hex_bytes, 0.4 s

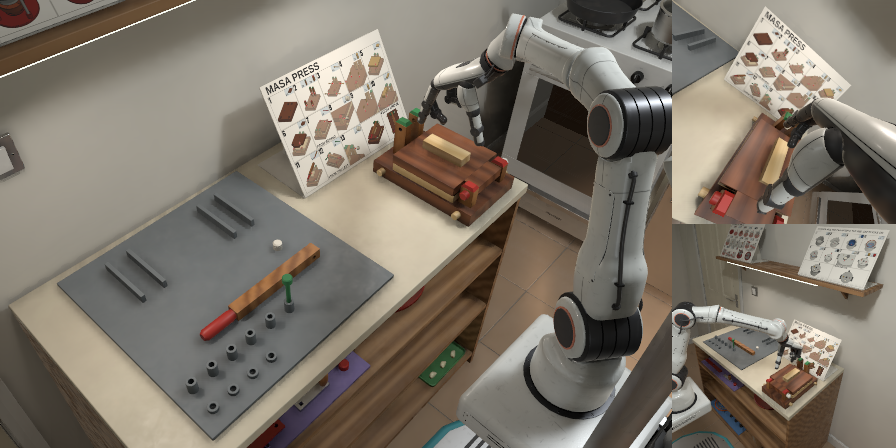R 280 873 1207, 5 100 -5, -72 7 69, 116, tips 21 -15 175, 30 146 178, 7 98 169, -14 57 94, -31 56 84. Base. Camera 1070, 0 71 71, 100 -1 0

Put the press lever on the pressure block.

80080080080080080000080080080080C8017FD80F8FE805800800800800800800800800800
